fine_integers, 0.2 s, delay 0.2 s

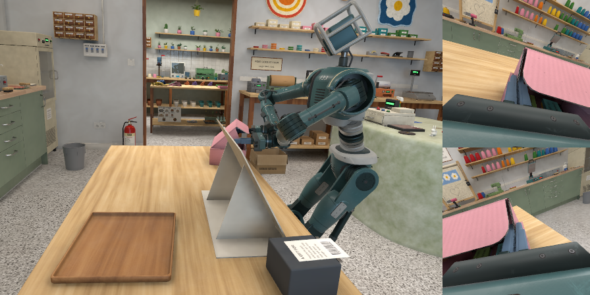R 482 -104 921, 100 -6 -4, -6 -100 -6, 2. L 482 107 917, 100 5 -4, 6 -100 7, 2. Base. Camera 513 1545 1244, 2 -97 -24, -100 -4 5
48200,-10372,92105,22602,-1349,21756,208,48243,10673,91656,22583,1375,21661,201,0,0,0

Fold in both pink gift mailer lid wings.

48179,-10399,91812,22768,-1358,21555,0,44791,12229,92010,22721,-323,20859,1701,-1,-10,-1
